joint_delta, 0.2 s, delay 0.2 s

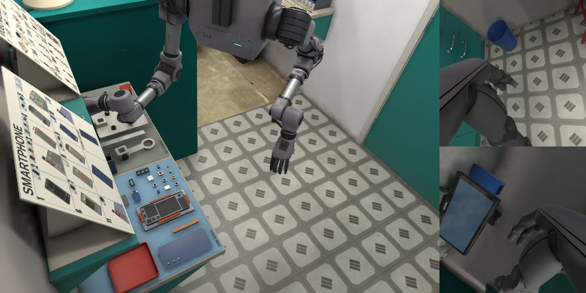R joints -8 10 99 -66 -68 -8, 384 -502 1021, -23 -96 -15, 96 -21 -17, 59, tips 15 10 125, 24 83 125, 5 83 125, -11 40 66, -27 38 59. L joints -57 7 126 0 -51 0, 82 305 826, -33 10 -94, -94 8 34, 96, tips 15 12 123, 26 -105 124, 5 -106 125, -16 -106 122, -40 -102 103. Torso joints 569. Base. Camera 1025 418 1857, -63 -27 -73, -44 90 5

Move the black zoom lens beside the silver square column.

R459574482456504755501t500500500i500500500m500500500r500500500l500500500 L500499500499500499500 B500500500
